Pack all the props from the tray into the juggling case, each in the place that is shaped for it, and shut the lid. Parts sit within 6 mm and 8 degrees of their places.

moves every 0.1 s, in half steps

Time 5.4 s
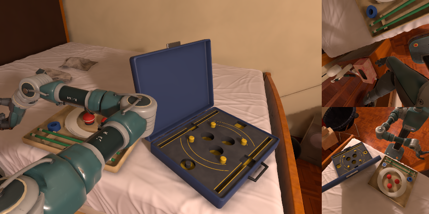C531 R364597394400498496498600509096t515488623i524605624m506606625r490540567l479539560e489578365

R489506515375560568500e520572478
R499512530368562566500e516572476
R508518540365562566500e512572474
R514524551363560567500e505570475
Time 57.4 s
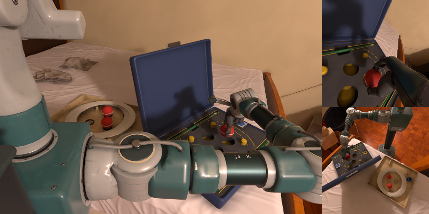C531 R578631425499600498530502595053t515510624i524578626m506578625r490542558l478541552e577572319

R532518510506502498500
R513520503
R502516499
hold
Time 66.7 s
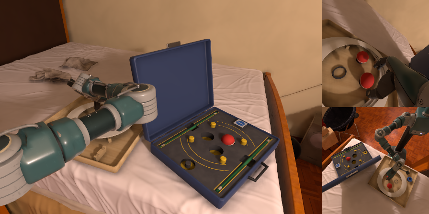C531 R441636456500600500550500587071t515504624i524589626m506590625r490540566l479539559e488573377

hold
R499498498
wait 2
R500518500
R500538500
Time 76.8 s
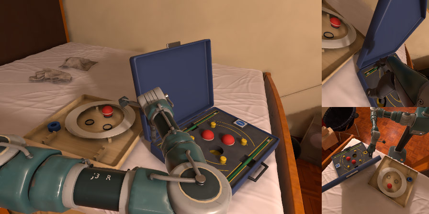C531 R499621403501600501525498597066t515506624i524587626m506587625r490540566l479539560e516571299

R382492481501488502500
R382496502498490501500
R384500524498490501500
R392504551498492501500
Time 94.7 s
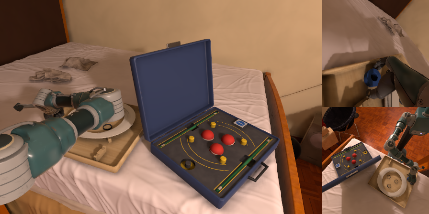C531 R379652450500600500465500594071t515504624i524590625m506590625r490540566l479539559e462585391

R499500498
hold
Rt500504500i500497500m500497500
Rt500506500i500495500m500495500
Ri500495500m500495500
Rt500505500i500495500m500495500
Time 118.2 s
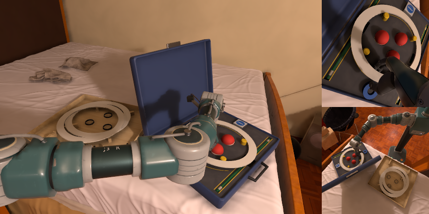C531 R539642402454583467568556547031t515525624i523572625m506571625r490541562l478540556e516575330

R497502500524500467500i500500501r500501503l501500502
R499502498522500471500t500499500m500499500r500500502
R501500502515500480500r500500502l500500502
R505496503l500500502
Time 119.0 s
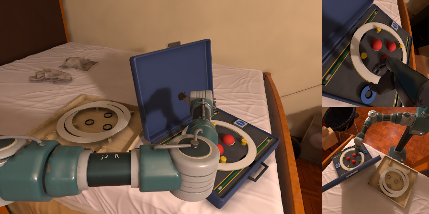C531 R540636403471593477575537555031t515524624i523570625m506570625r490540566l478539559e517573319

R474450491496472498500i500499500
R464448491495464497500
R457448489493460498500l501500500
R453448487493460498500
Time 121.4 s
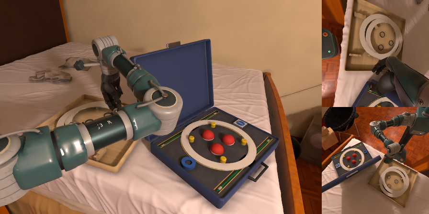C531 R462604420545580461450559563031t515524624i523570626m506570625r490540566l479539560e503568360

R456546566493462498500
R463548565493462498500e452512558
R469550565494460499500e453508553
R476550565496460498500e450512549
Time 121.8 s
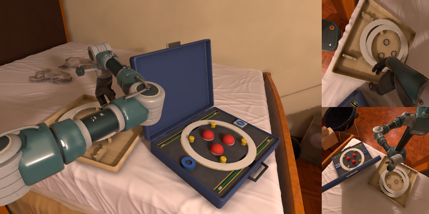C531 R456615434556578470436563544031t515524624i523570626m506570625r490540566l479539560e493571373

R482550562496460498500
R484548563496460498500
R489548561496460498500
R492548559496462495500
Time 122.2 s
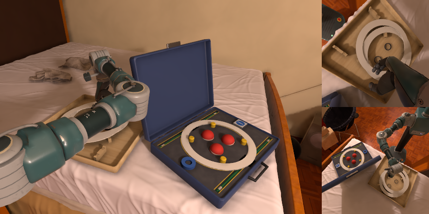C531 R454625448563576484427565522031t515524624i523570626m506570625r490540566l479539560e482574382

R495546554496464495500
R497542547497466497500
R498536535497472500500
R499530524500480500500
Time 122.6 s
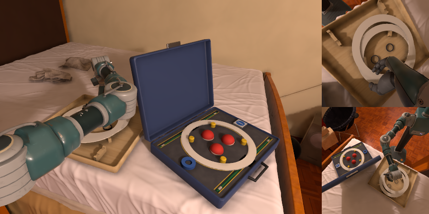C531 R454633457566575496425567504031t515524624i523570626m506570625r490540566l479539560e473578387

R499526511500490500500
R498522501
R497514497
hold
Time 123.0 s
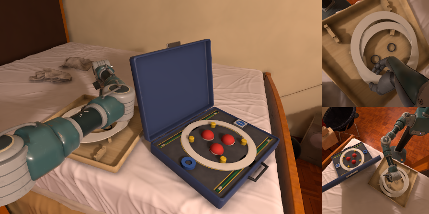C531 R454637458566575498425567502031t515524624i523570626m506570625r490540566l479539560e471580388

hold
hold
R499518498t501502500i500499500
R499538498t501506499i500496499m500498499r500500499l500500499
R499550498t500501500i500499500m501500500r500501500l500501500
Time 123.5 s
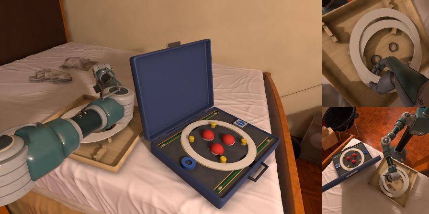C531 R454642458566575497425566503026t515527624i523568625m506569625r490540565l479539559e471582388

R499546498t500505499i500497500m500497500r500501499l500500499e492514499
R503538497t500498501i500500501m500499501r500500501l500500501e493512501
R506526498t500503500i500499500m500499500l500499500
R513514497t500497500i500501500l500500501
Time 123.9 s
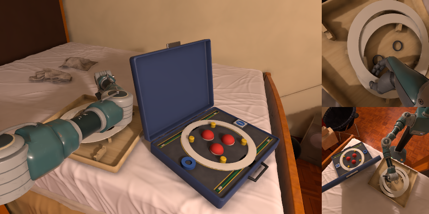C531 R455650458566575497425567502024t515528624i523567626m506568625r490540566l479539560e470585388

R516504497t500498500
R513498497
hold
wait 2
Rt500505500i500494500m500496500
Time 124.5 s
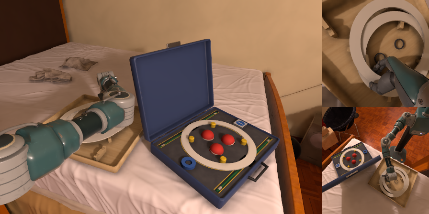C531 R457650458566575498425566502027t515526624i523568626m506568625r490540566l479539560e471585387

hold
Rt500505500i500494500m500496500
Rt500504500i500494500m500496500
Rt500504500i500494499m500496500
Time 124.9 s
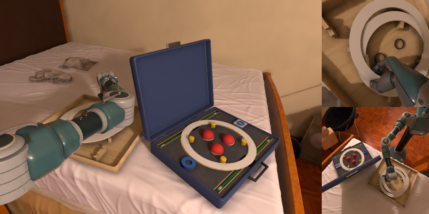C531 R457650458566575498425566502015t515532624i524561626m506563625r490540566l479539560e471585387

Rt500504500i500500499m500496500
Rt500499500m500496500
Rt500499500m500496500
Rt500501500m500501500
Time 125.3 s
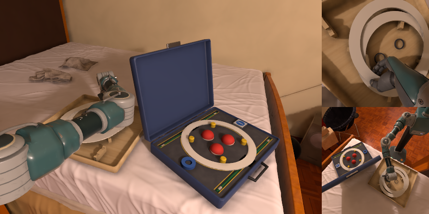C531 R457650458566575498425566502012t515533624i524561625m506559625r490540566l479539560e471585387

Rt500507499i500497500m500498499r500500499l500500499
Rt501513497i499495499m500496498r500500497l501500497
Rt501514495i499493498m499493497
Rr500500497l501500497
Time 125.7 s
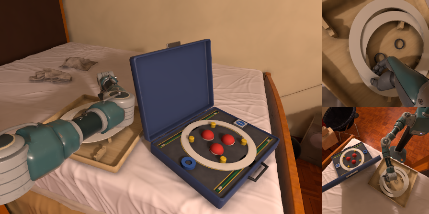C531 R457650458566575498425567502007t515538624i524560625m506559625r490540564l479539558e471585387

R497488497i499492498m499492497r500500497l501500497
R497472497t501510497r500500497
R496454495r500500497l500500498
R496446493r500500497l500500498
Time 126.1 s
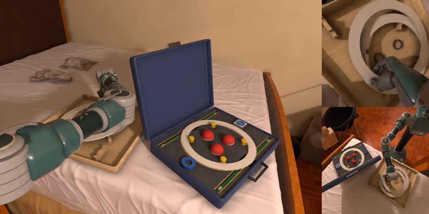C531 R457645458567574498426567502006t515538624i524560625m506558626r491540560l479539555e472583387

R490438479500506503500
R483430457501514507500t502511496r499501498l500501498
R476424434501520510500
R473424418500522513500e560472463
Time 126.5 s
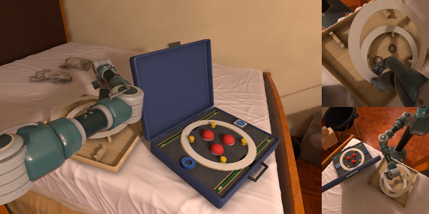C531 R454632451564577493424564509006t515538624i524560626m506558626r490540558l479540552e480578383

R473428408500526513500r500501499l500501499
R477430404502528514500
R480434402502528514500
R483436402502528514500i498492497r500502499l500501499
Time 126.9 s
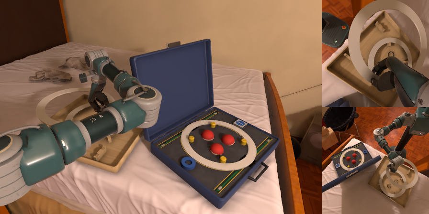C531 R449618431555582484421557524006t515538623i524560626m506558626r490541557l478541551e492574373

R486438402502530514500
R493440399503530516500
R499440399504530515500e555482428
R502440399505532512500e551478424
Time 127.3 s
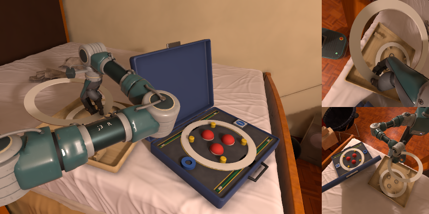C531 R448606411543587477423548541006t515538623i523559625m506558626r490543556l478542551e503571360

R503442398505532512500
R511446394505534512500
R519448395505534512500
R526448397503534510500
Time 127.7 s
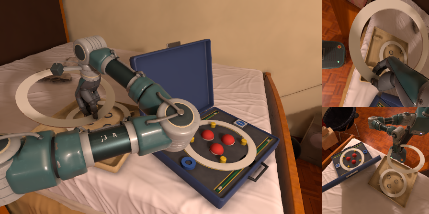C531 R450596390530591472431541560006t515538623i523559625m506558626r490543556l478542551e512568342

R533450399505536509500
R542454400505538509500
R554460403504538507500
R566466408504538505500
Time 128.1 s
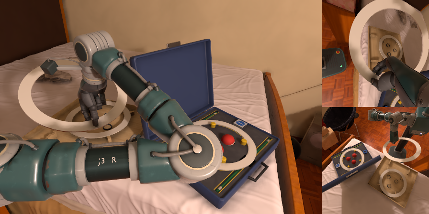C531 R458587370518594470446535577005t515538623i523559625m506558626r490543556l478542551e517567317

R580472418503540503500e493520352
R587478430501540504500t502510497m500493496e485526364
R596486446500540503500e473526384
R603494464497540500500
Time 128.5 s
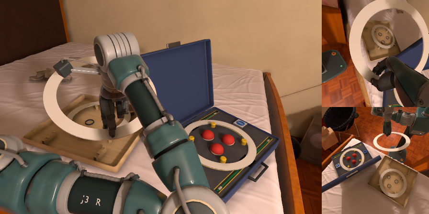C531 R475583355507594468469533589005t515538624i523559625m506557625r490543556l478542551e514572290

R607506478496540498500e474494415
R611516493495540497500e470474423
R613522507493540498500e480470451
R610528523492538496500e495480488
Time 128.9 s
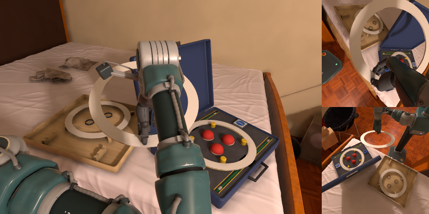C531 R497585353497593463495537593005t515538624i523559625m506557625r490543556l478542551e509568277

R606536536490538498500
R601538546490538498500
R593540552489536499500
R584542560487536500500
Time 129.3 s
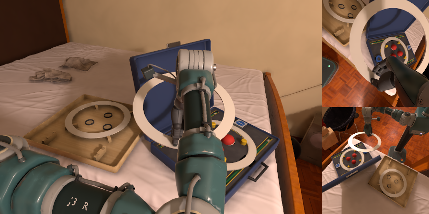C531 R517592360487590458519544588005t515538624i523559625m506557625r490543556l478542551e512565283

R575546568487536500500
R566550573486536502500t500510497
R557552575484534503500
R553554576485534504500
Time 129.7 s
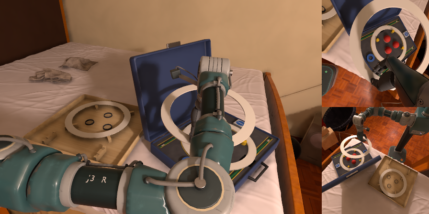C531 R531602374473584453538554575005t515538624i523559625m506557625r490543556l478542551e516567300

R546554574485534504500
R537554573485534507500
R529556572486532509500
R523556572486532509500e486522608
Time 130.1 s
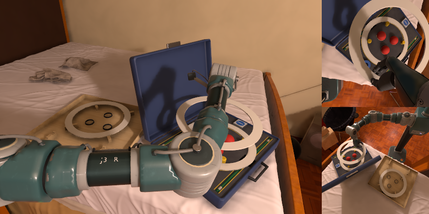C531 R539613389456576452550565558005t514538624i523559625m506557625r490543556l478542551e517572322

R514558567486532509500
R507556562489530509500
R500558547491524508500
R497554531495516504500
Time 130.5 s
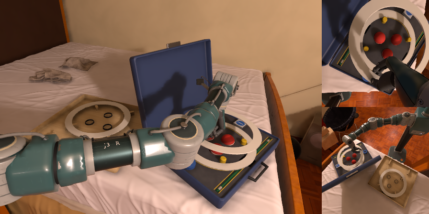C531 R541624401441568456554573541005t514538624i523559625m506557625r490543556l478542551e512576341

R496544514498508501500
R497530503
R497516500
hold
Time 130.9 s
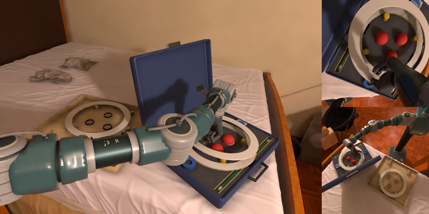C531 R541631403439567458555575538005t514538624i523559625m506557625r490543556l478542551e511578345

R496500498
hold
R497498497
R499504498t502509497i499492497
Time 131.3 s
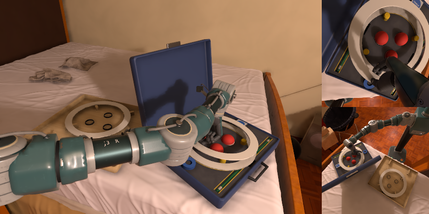C531 R541632403439567458555574538005t514538624i523559625m506557625r490543556l478542551e511578345

R500518497
R499530496
R497536497
R496532498
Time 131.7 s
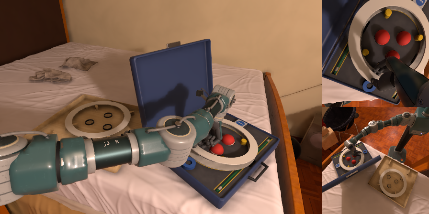C531 R541637403439567458555574538005t515538624i523558625m506557625r490543556l478542551e510581346

R496526498
R496516495
R496506495
hold
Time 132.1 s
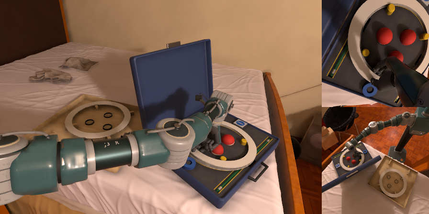C531 R541642403439567458555574538005t515538624i523558625m506557625r490543556l478542551e510582346

hold
R496496498t501507498i499495498m500495497
R493494498t500502499i500498499m500498499
R492494496t500499500i500501500m500501500
R492494494t500499500i500501500m500501500
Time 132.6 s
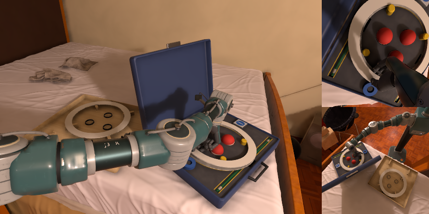C531 R540641403439567458555574538007t515537623i523559625m506558625r490543556l478542551e510582345

R492494494t500498500i500501500m500502500
R492492494500500497500t500497500i500502500m500502500
R492492494507500489500t500492501i500505500m500506500r500499501l500499501
R492494494515500480500t500489501i500511500m500509500r500499502
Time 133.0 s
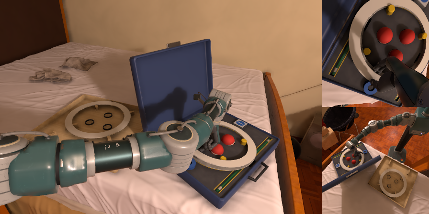C531 R539640403441569459557572539014t515533624i523563625m506562625r490543556l478542551e512581341

R494496492518500475500i500511500r500498506l500499504
R496500495519502473500i500509500r500499504l501497505
R497502500519500473500i500502500l501498506
R499504498518500475500t501499500i501500501r500498503
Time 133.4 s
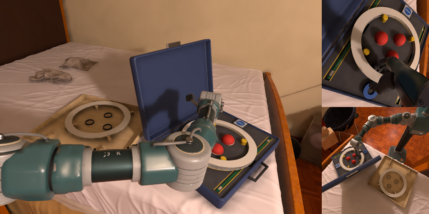C531 R539641402455584469569554547031t514525624i523572625m506570625r490541561l479539556e516578327

R499504498518500475500r500498503l500501503
R500502500518500477500r500499503l500500502
R501500502511500485500t500499500
R505494503505500493500r500501501
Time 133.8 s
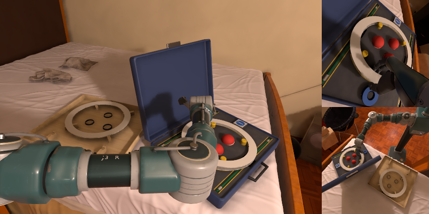C531 R540642403469592478576538553031t515524624i524572626m506570625r490539564l478539559e517575320

R504476505i500498500r500501501
R496458501
R476448496498494501500
R453450490495486504500r500500501
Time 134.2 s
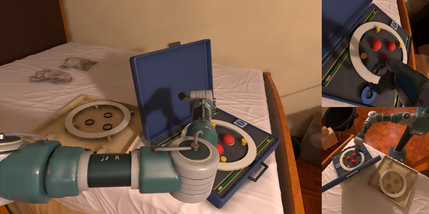C531 R539635404470593478576538554031t515524624i524570626m506570625r490540565l478539560e517574319

R420462486493480504500
R394476482491476505500
R380486481491476505500
R381492479491478505500
